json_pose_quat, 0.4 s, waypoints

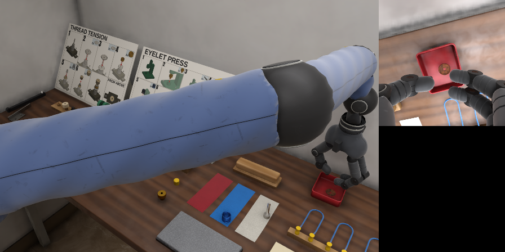R 917 -633 67, 0 0 -100, -26 -97 0, 22, tips 0 -24 159, 15 21 160, -15 22 160. Base. Camera 103 -750 763, 63 51 -58, 63 -78 0
{"arm": {"position": [0.917, -0.633, 0.067], "rotation": [0.001, -0.992, 0.130, 0.000], "gripper": 0.022, "thumb": [0.000, -0.024, 0.159], "index": [0.015, 0.021, 0.160], "middle": [-0.015, 0.022, 0.160]}, "base": [0.000, 0.000, 0.000]}

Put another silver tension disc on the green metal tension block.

{"arm": {"position": [0.823, -0.547, 0.163], "rotation": [0.001, -1.000, 0.025, -0.002], "gripper": 0.034, "thumb": [0.000, -0.030, 0.159], "index": [0.015, 0.027, 0.160], "middle": [-0.015, 0.028, 0.160]}}
